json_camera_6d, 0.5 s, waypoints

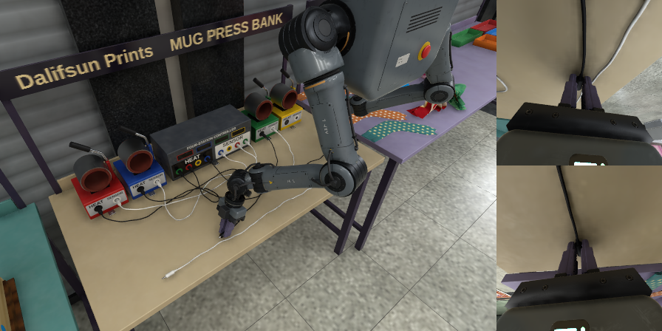R 443 -119 1512, 18 61 77, -70 -47 54, 13. L -82 234 1112, -26 87 43, 69 47 -54, 14. Base. Camera 1730, 0 -75 -66
{"right": {"position": [0.443, -0.119, 1.512], "rotation": [-0.690, 0.641, -0.337, -0.700, -0.472, 0.535], "gripper": 0.013}, "left": {"position": [-0.082, 0.234, 1.112], "rotation": [0.675, -0.158, 0.720, 0.692, 0.474, -0.545], "gripper": 0.014}, "base": [0.000, 0.000, 0.000]}

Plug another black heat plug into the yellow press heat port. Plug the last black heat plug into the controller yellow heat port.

{"right": {"position": [0.441, -0.125, 1.507], "rotation": [-0.690, 0.641, -0.338, -0.701, -0.472, 0.535], "gripper": 0.000}, "left": {"position": [-0.080, 0.225, 1.108], "rotation": [0.675, -0.159, 0.720, 0.692, 0.474, -0.544], "gripper": 0.000}, "base": [0.000, 0.000, 0.000]}
